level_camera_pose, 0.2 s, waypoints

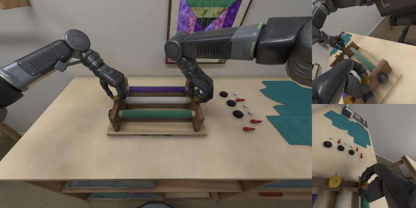R 174 331 371, 0 100 0, 91 0 -41, 22, tips 15 28 124, 24 65 125, 6 66 125, -10 41 65, -21 39 59. L -166 332 371, 0 100 -1, -95 0 30, 20, tips 15 -29 124, 24 -64 125, 6 -64 125, -10 -40 63, -21 -40 58. Base. Head 0 36. Camera 461, 0 71 71, 100 0 0
R544583343500600500591500459022t500500500i500500500m500500500r500500500l500500500 L459583343500600499405500530020t500500500i500500500m500500500r500500500l500500500 B500500500 E500500

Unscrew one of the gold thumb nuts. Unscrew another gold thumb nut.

R544583343500600500600500495006t501514496i499494498m500493498r500500497l501500497 L459583343499600499400499495005t503474491i498513496m500513495r500500498l500500498
